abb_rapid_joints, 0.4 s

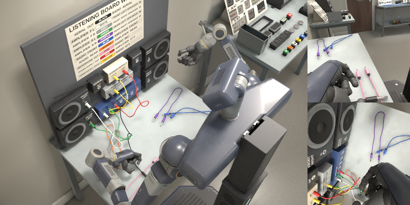R joints 66 61 -43 99 95 -100 134, 478 -240 381, 38 92 -10, 9 -14 -99, 12, tips 17 27 107, 17 66 108, 6 43 74, -10 40 66, -21 39 60. L joints 73 45 -89 81 98 -99 -62, 310 202 75, -53 -19 -83, -12 98 -15, 13, tips 18 -27 107, 17 -66 108, 6 -44 74, -10 -40 66, -21 -39 60. Torso joints 571. Base. Camera -272 718 1571, 42 -45 -79, -71 -70 2
T_ROB_R: MoveAbsJ [66.2,61.1,-43.5,99.2,95.5,-99.6,133.8], vmax, fine, tool0;
T_ROB_R: g_MoveTo 12.4;
T_ROB_R: Set_thumb [17.5,27.4,106.7];
T_ROB_R: Set_index [17.3,66.2,108.2];
T_ROB_R: Set_middle [6.2,43.4,73.9];
T_ROB_R: Set_ring [-9.7,40.2,65.9];
T_ROB_R: Set_little [-21.0,39.4,59.6];
T_ROB_L: MoveAbsJ [73.3,44.5,-88.7,81.2,97.9,-99.3,-62.3], vmax, fine, tool0;
T_ROB_L: g_MoveTo 12.6;
T_ROB_L: Set_thumb [17.6,-27.4,106.6];
T_ROB_L: Set_index [17.3,-66.5,107.6];
T_ROB_L: Set_middle [6.1,-43.6,73.8];
T_ROB_L: Set_ring [-9.9,-39.9,65.6];
T_ROB_L: Set_little [-21.2,-38.6,59.5];
Set_torso [571.0];
Set_base [0.0,0.0,0.0];

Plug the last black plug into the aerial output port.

T_ROB_R: MoveAbsJ [66.3,61.0,-43.4,99.3,95.5,-99.6,133.8], vmax, fine, tool0;
T_ROB_R: g_MoveTo 11.9;
T_ROB_R: Set_thumb [17.6,28.1,107.2];
T_ROB_R: Set_index [17.2,65.9,108.1];
T_ROB_R: Set_middle [6.2,43.2,73.8];
T_ROB_R: Set_ring [-9.7,40.2,65.2];
T_ROB_R: Set_little [-21.6,39.5,58.9];
T_ROB_L: MoveAbsJ [67.7,43.5,-88.9,72.9,96.9,-100.7,-75.0], vmax, fine, tool0;
T_ROB_L: g_MoveTo 13.0;
T_ROB_L: Set_thumb [17.5,-26.7,106.1];
T_ROB_L: Set_index [16.8,-66.7,107.5];
T_ROB_L: Set_middle [6.1,-43.7,74.1];
T_ROB_L: Set_ring [-9.9,-39.8,65.7];
T_ROB_L: Set_little [-20.9,-38.6,59.5];
Set_base [-0.1,0.0,0.0];
